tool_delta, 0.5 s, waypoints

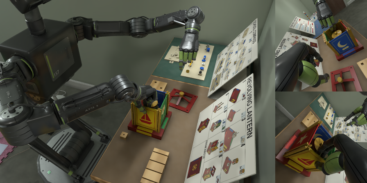R 17 617 619, 25 97 -3, 40 -8 91, 12, tips 15 33 124, 24 60 125, 7 60 125, -10 40 65, -21 39 58. L 184 559 825, -7 98 -20, 31 21 93, 22, tips 15 -21 124, 15 -73 125, 7 -43 74, -10 -40 66, -22 -39 59. Base. Camera 1540, -2 65 76, 100 2 0

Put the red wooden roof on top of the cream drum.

R495502479500500500501t500500500i500500500m500501499r500500500l500500502 L498500509494498485501t500500500i500500500m500500500r500500500l500501501 B500500500
